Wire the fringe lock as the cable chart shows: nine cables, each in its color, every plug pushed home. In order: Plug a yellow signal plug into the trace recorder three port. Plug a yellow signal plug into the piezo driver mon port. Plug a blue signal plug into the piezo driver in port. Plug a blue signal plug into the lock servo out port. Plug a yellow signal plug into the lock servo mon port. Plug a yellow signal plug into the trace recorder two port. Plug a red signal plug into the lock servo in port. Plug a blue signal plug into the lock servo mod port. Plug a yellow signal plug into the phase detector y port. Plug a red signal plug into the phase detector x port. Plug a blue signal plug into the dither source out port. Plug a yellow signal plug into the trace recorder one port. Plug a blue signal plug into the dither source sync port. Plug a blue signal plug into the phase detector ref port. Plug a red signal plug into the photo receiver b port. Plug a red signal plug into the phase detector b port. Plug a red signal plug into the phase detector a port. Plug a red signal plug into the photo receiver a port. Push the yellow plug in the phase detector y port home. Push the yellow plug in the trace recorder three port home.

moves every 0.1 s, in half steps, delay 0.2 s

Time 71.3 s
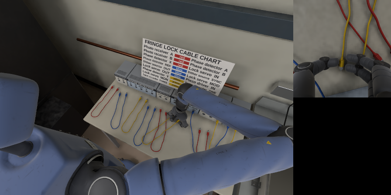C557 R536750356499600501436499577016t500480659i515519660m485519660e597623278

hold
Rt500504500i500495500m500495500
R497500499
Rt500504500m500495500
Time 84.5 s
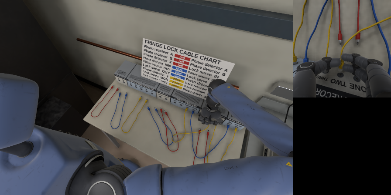C557 R586742349515599493410516541001t500485659i515507661m485512660e598614260

R499496510
R502496511
R505496511
R504496514
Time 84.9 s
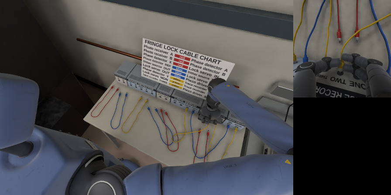C557 R587742351515599493411516542001t500485659i515507661m485512660e598614262

R507496517502502499500t500514492i500489493m500488494
R509494521t500516490i500486491m500486493
R507494517t500517489i500486490m500485492
hold
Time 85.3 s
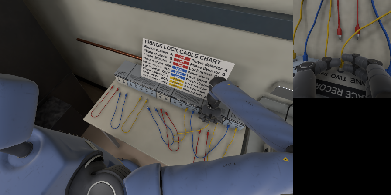C557 R588742353515599493411516543001t500485659i515507661m485512660e598615264

Ri500486491
hold
R502496511
R499496506t500511493i500493494m500491495
R496496501t500501498i500504498m500500498
Rt500495500i500511499m500506499
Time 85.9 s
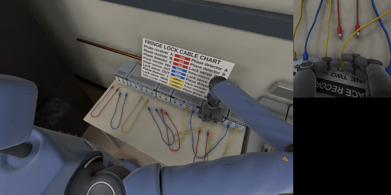C557 R588742353515599493411516543001t500485659i515507661m485512661e598615265

R496492501t500494500i500511499m500507499
R493482500m500507500
R488470496m500505501
R476458492t500500499i500501501m500501501
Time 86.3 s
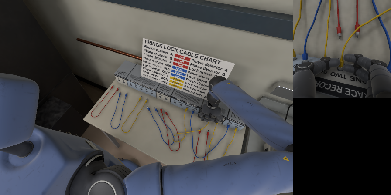C557 R588742354515599493411516543011t500481659i515515660m485516659e598615264

R460456491500498500500t500501500
R442468500498494501500e496484512
R430482511499486503500e494488528
R431492520498476504500e497496528
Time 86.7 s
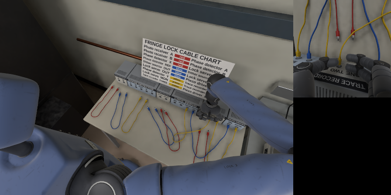C557 R583735353515599494411516543017t500480658i515519660m485519660e598612262

R437496521499470506500e496498527
R433500518498468508500e496498527
R424498520500466507500e496498529
R421498526500466507500e493502541
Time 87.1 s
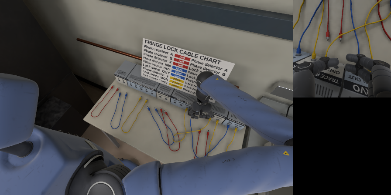C557 R569733356514599495405514528016t500480659i515519660m485519660e597609268

R419500530500466507500e491502547
R417498531500466507500e489496548
R416498530500466507500
R420496527500468507500
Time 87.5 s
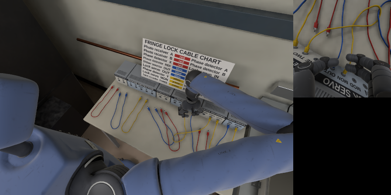C557 R553733362510600498401510503016t500480659i515519660m485519660e595608278

R421496526500468507500
R418496528501466509500e483498550
R418498528500466507500
R424496527500470507500
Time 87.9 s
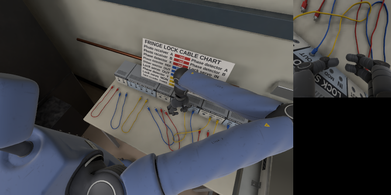C557 R536733368505600499403505478016t500480659i515519660m485519660e592607290

R432496524500474507500
R448496520499480506500
R464498514501486504500
R480498506501492502500
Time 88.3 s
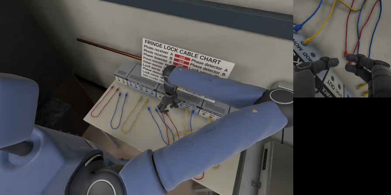C557 R519733374501600500410500456016t500480659i515519660m485519660e587606302

hold
R497496499
hold
R498502497e504498492
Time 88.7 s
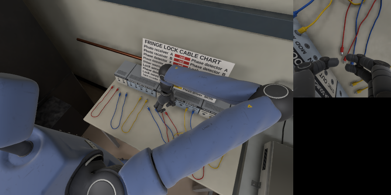C557 R515733376499600499414499450016t500480659i515519660m485519660e586607306

R504520485500496500500
R508540473500492500500
R508550473
R507548481
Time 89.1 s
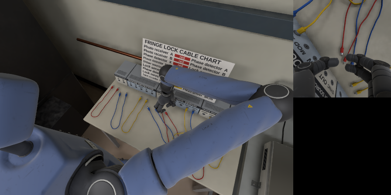C557 R515735375499600500414499449016t500480659i515519660m485519660e586607305

R503544493
R500536500
R500526500e503516501
R501518497
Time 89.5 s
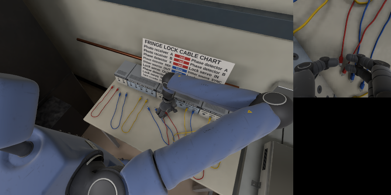C557 R517746371499600499415499447016t500480659i515519660m485519660e588615304

R499512498
R496508498
hold
R497502499
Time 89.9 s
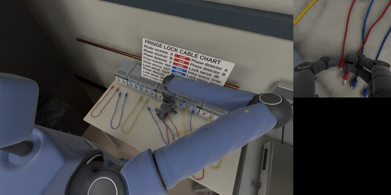C557 R518751371499600499415499447016t500480659i515519660m485519660e588617305

Rt500505500i500495500m500496501
hold
R497502499i500494500
Rt500499500i500495500m500499501
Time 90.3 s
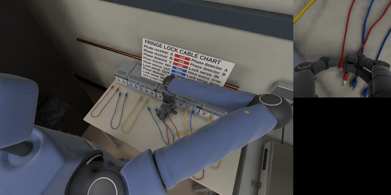C557 R518751371499600500415499447014t500481659i515518660m485518659e588618304

Ri500494500m500501501
hold
Ri500494500
Rt500504498i500497498m500498499
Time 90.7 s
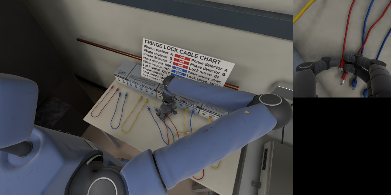C557 R518751371499600500415499447008t500483659i515512661m485516660e588618304

Rt500510494i500493495m500493497
Rt500516491i500489493m500488495
Rt500516491i500488493m500488495
Rm500488495
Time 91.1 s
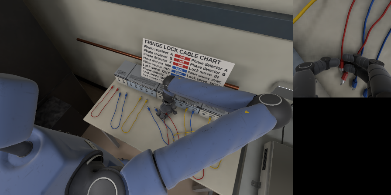C557 R518751371499600500415499447006t500484658i515509660m485516659e588618305

Ri500487493
hold
Rm500488495
R497496499
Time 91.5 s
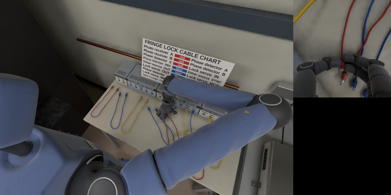C557 R518751371499600500415499447003t500486657i515510660m485514658e588618305

R497488499
R499472503
R503458505500502500500t500511494i500489494m500490496
R509458511500508500500t500510495m500491497
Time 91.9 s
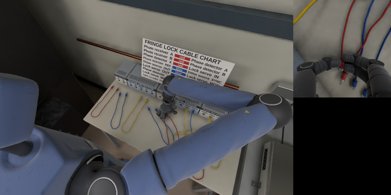C557 R518750371499600500415499447002t500486657i515509660m485514659e588617304

R514466514500516500500m500491496
R513480513500524500500e502490492
R508490509500532500500
R506494508499534498500t500512494m500490495
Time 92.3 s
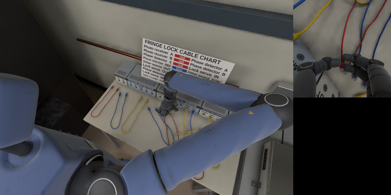C557 R520743373499600500412499452003t500486658i515509661m485514660e589613302

R506494506499534498500t500513493i500487493
R507494507500534500500t500514492i500486492m500488494
R507496507500534500500t500515490i500485491m500487493
R508498509500534500500e502506496
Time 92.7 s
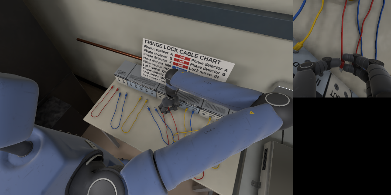C557 R522741375499600500403499475002t500486658i515509661m485514660e589613302

R508500509500534500500e502504496
R508500509500534500500
R508500509500536500500
R510500508499536498500
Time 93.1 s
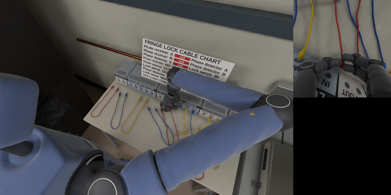C557 R525741377498600500400498501002t500486658i515509661m485513660e589614301

R510500508499534498500
R508500509502528499500
R506498508502524499500
R503498505500518500500t500514492i500487492m500488494
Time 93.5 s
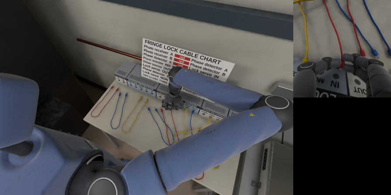C557 R527742379499600500404499527002t500486658i515509661m485513660e589616301

R502500503500510500500t500511494i500489494m500491496e500502500
R501500502500504500500e498496501
Re502502496
hold
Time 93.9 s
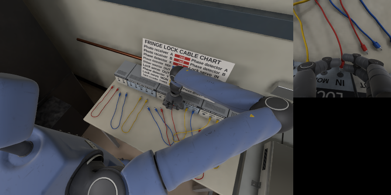C557 R529742381499600500408499540002t500486658i515509661m485513660e589616301

hold
hold
hold
hold
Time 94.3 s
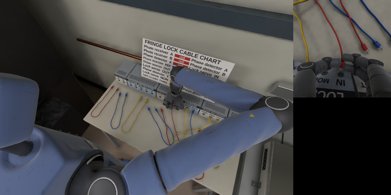C557 R529743381499600500409499540002t500486658i515509661m485513660e589616301

R497496502503502498500
R498496504507504496500
R500496507505504497500
R501498509
R503498512
R503496512
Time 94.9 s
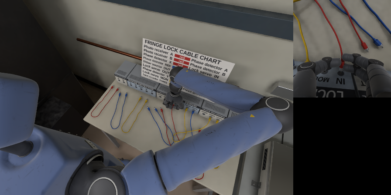C557 R529742382500600503409499542002t500486658i515509661m485513660e590616301

R506494516t500513492i500488493m500489495
R509496521t500515491i500487492m500488494
R507496522502500499500t500517489i500486491m500487492
hold
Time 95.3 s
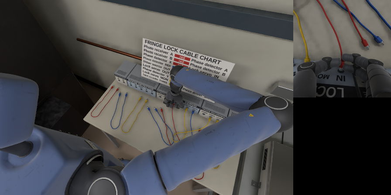C557 R531742384500600503409499542002t500486659i515508661m485513660e589616302

R504496514
hold
hold
R502496511t500514491i500488493m500489494
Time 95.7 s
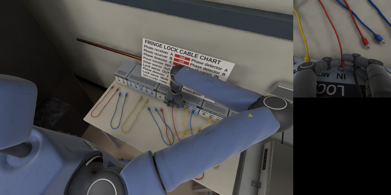C557 R531742385501600503409499542002t500486659i515508661m485513660e589617302

R498496504t500506495i500498496m500496497
R497496502t500497499i500507499m500504499
R498494501t500494500i500510500m500506500
R494486499t500494501i500510501m500507501
R491476494i500506501m500506501
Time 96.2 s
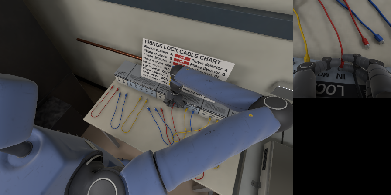C557 R531742385501600504409499542004t500485658i515510660m485513659e589617302

R482462491t500499500i500502500
R469450490m500501500
R453456491500494500500m500499500e491472511
R442478496498486501500
